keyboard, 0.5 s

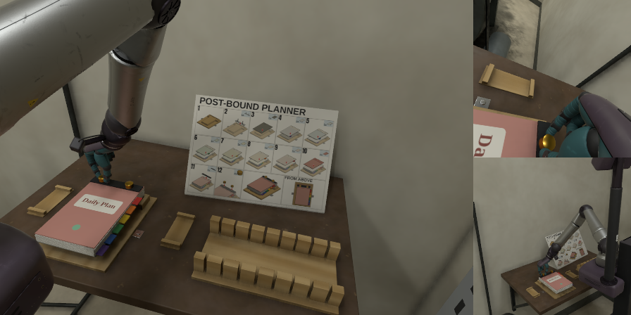R -336 512 670, -1 100 -1, -81 0 58, 8, tips 14 29 124, 16 59 125, 7 45 62, -10 43 56, -22 41 51. Base. Camera 592, 4 53 84, 100 -7 0

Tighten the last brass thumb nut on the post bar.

> e57 x8
